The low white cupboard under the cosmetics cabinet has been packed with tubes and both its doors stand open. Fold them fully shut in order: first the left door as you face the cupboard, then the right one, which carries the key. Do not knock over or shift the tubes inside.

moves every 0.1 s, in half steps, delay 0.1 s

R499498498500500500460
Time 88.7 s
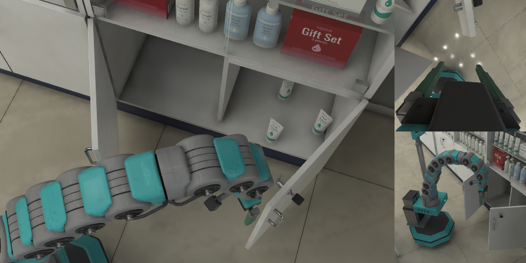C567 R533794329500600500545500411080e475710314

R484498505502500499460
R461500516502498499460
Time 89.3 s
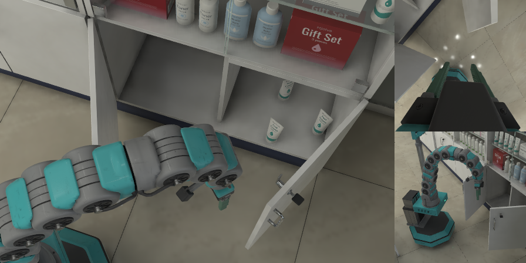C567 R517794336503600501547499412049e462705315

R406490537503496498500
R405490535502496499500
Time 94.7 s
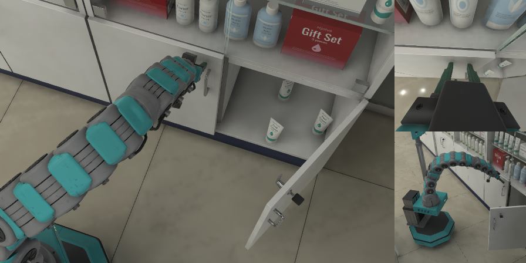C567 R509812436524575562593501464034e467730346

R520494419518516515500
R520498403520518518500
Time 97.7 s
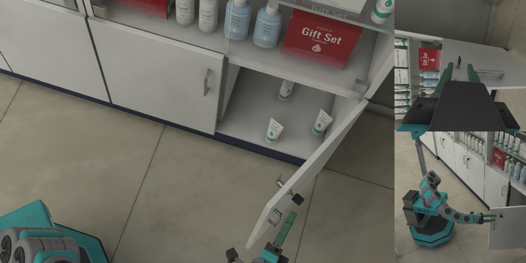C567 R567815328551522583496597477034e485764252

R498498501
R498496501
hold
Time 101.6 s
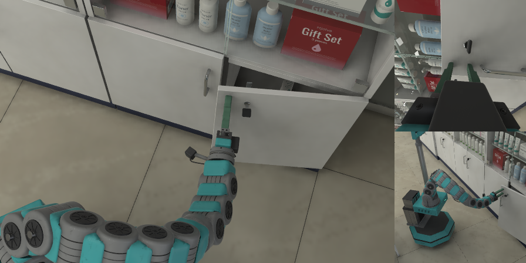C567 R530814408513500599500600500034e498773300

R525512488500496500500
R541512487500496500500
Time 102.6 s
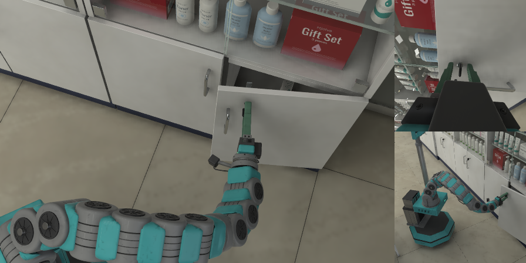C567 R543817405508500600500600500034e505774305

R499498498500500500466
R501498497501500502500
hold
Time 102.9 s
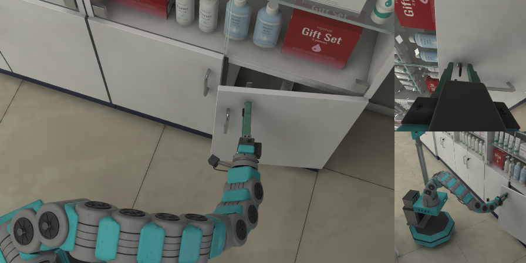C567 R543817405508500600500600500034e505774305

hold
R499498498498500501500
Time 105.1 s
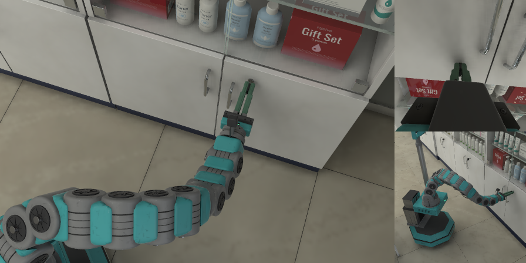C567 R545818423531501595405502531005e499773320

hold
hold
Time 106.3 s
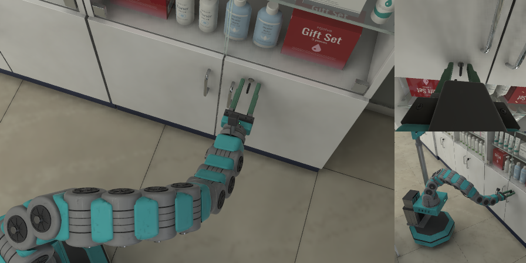C567 R546817423532500595405501532038e500772322

R491498477500500500537
R485498455
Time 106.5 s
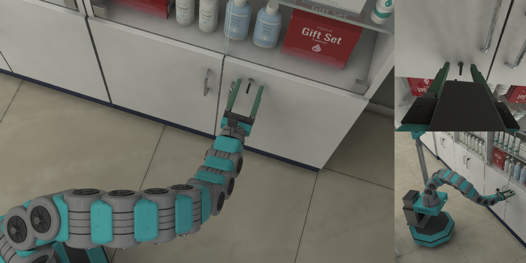C567 R545817422532500595405500532056e500772321

R478496434
R472484417
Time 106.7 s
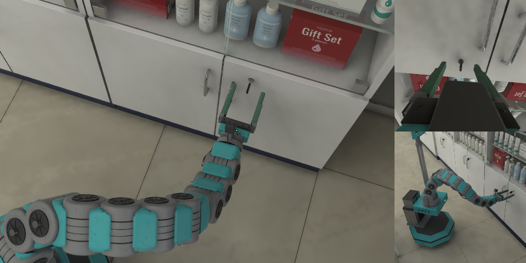C567 R543817416532500595405501532074e499772316

R471474410
R472476421
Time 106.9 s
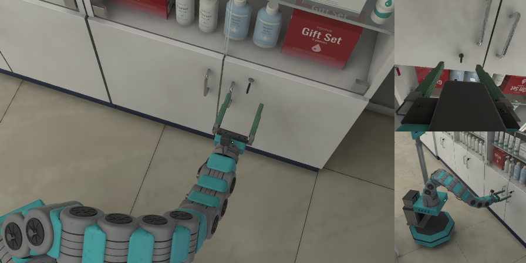C567 R540815407533500594406501533080e498771305

R482482441500496500500
R487492470
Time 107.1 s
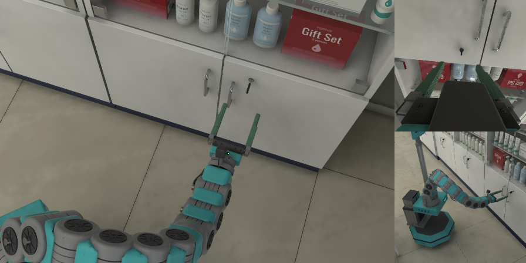C567 R538812399533500594406501533080e495769295

R494498490
hold
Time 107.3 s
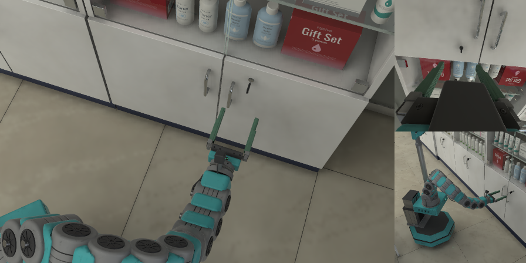C567 R537812396532500595405500532080e495768292

hold
R498500501
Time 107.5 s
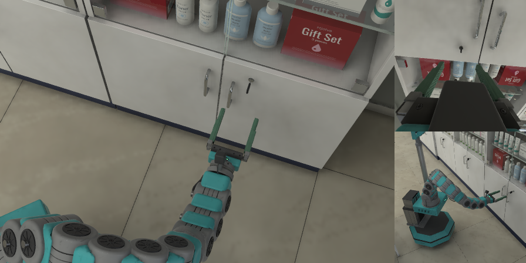C567 R537812396531500595405500531080e495768292

hold
hold
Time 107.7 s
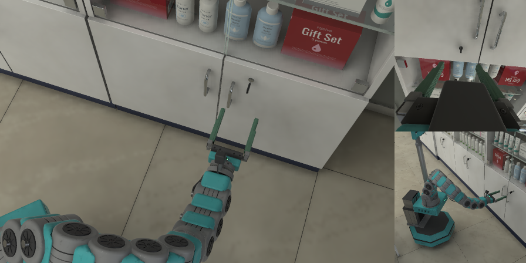C567 R537812396531500595405500531080e495768292

R499498498
hold
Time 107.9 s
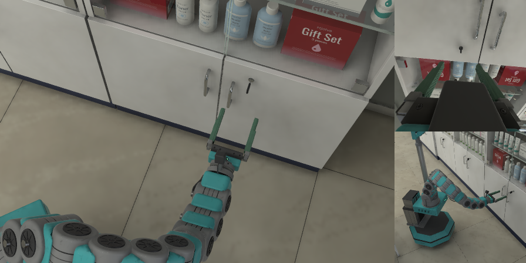C567 R537812396531500595405500531080e495768292

hold
hold
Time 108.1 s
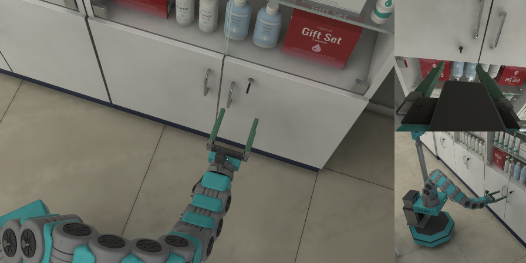C567 R537812396531500595405500531080e495768292

hold
hold
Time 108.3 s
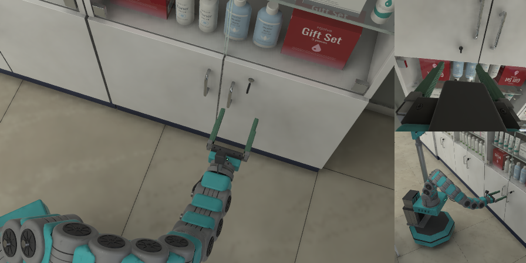C567 R537812396531500595405500531080e495768292

done
